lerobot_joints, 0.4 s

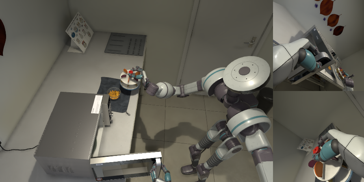R joints 25 35 -3 124 -43 -97 140, 617 -559 213, 85 -52 -13, -52 -85 0, 73, tips 31 37 155, 33 88 155, 6 172 141. L joints 60 82 -60 113 1 27 163, 607 263 222, -6 -99 -8, -100 6 1, 0, tips 21 -45 151, 34 -69 153, 9 -62 148. Torso joints 539. Base. Camera 858 754 1439, -15 -66 -73, -98 20 2
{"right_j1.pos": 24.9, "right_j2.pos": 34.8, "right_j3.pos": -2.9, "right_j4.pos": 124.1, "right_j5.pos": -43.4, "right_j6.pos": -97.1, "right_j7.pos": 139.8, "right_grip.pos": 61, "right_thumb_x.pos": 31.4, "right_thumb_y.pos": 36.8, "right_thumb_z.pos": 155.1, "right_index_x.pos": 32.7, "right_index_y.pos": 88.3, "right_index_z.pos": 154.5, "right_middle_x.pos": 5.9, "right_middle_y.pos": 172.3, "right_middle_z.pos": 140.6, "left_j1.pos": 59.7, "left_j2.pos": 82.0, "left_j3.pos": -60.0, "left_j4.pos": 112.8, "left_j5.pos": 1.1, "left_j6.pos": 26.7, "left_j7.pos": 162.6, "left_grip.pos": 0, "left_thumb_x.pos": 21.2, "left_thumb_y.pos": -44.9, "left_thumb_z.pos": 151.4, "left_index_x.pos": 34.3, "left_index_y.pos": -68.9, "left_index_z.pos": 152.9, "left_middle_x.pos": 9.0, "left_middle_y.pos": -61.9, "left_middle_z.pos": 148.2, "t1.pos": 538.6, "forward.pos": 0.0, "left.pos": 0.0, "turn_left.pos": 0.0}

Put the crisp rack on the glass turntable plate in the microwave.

{"right_j1.pos": 26.1, "right_j2.pos": 31.9, "right_j3.pos": -10.6, "right_j4.pos": 129.6, "right_j5.pos": -43.2, "right_j6.pos": -96.0, "right_j7.pos": 137.7, "right_grip.pos": 49, "right_thumb_x.pos": 36.0, "right_thumb_y.pos": 60.6, "right_thumb_z.pos": 148.0, "right_index_x.pos": 31.7, "right_index_y.pos": 67.6, "right_index_z.pos": 148.6, "right_middle_x.pos": 6.0, "right_middle_y.pos": 172.3, "right_middle_z.pos": 140.6, "left_j1.pos": 58.8, "left_j2.pos": 82.3, "left_j3.pos": -59.6, "left_j4.pos": 113.1, "left_j5.pos": 2.4, "left_j6.pos": 26.1, "left_j7.pos": 160.7, "left_grip.pos": 0, "left_thumb_x.pos": 21.4, "left_thumb_y.pos": -60.1, "left_thumb_z.pos": 146.9, "left_index_x.pos": 31.2, "left_index_y.pos": -55.3, "left_index_z.pos": 147.8, "left_middle_x.pos": 7.8, "left_middle_y.pos": -54.9, "left_middle_z.pos": 144.2, "t1.pos": 539.5, "forward.pos": 0.1, "left.pos": 0.1, "turn_left.pos": 0.0}
